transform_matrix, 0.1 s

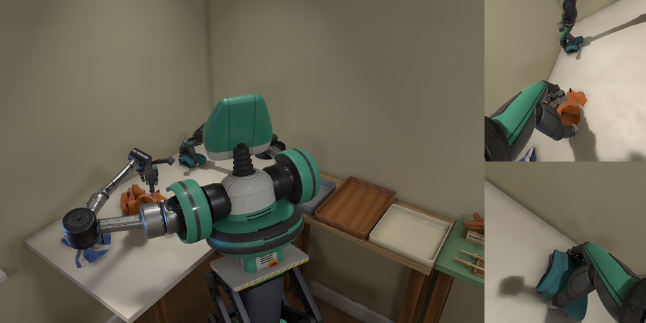R 758 -73 13, 0 0 -100, 94 34 0, 96, tips 15 -12 123, 21 104 125, 4 107 124, -13 106 122, -28 104 102. L 446 200 134, 0 0 -100, -91 42 0, 54, tips 15 -12 124, 21 -81 125, 4 -82 125, -13 -82 122, -28 -84 109. Base. Camera -921 565 1072, 75 -42 -51, -49 -87 0
right matrix: -0.338 0.941 0.002 0.758 0.941 0.338 -0.002 -0.073 -0.002 0.001 -1.000 0.013; gripper: 0.096; thumb: 0.015 -0.012 0.123; index: 0.021 0.104 0.125; middle: 0.004 0.107 0.124; ring: -0.013 0.106 0.122; little: -0.028 0.104 0.102
left matrix: -0.419 -0.908 0.002 0.446 -0.908 0.419 0.002 0.200 -0.003 -0.001 -1.000 0.134; gripper: 0.054; thumb: 0.015 -0.012 0.124; index: 0.021 -0.081 0.125; middle: 0.004 -0.082 0.125; ring: -0.013 -0.082 0.122; little: -0.028 -0.084 0.109
base: 0.000 0.000 0.000

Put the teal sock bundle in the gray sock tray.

right matrix: -0.338 0.941 -0.004 0.758 0.941 0.338 -0.003 -0.073 -0.001 -0.005 -1.000 0.012; gripper: 0.077; thumb: 0.015 0.004 0.124; index: 0.021 0.092 0.125; middle: 0.004 0.093 0.125; ring: -0.013 0.094 0.122; little: -0.028 0.096 0.106
left matrix: -0.419 -0.908 0.001 0.446 -0.908 0.419 0.003 0.200 -0.003 0.000 -1.000 0.134; index: 0.021 -0.082 0.125; middle: 0.003 -0.082 0.125; ring: -0.013 -0.082 0.121; little: -0.027 -0.084 0.109
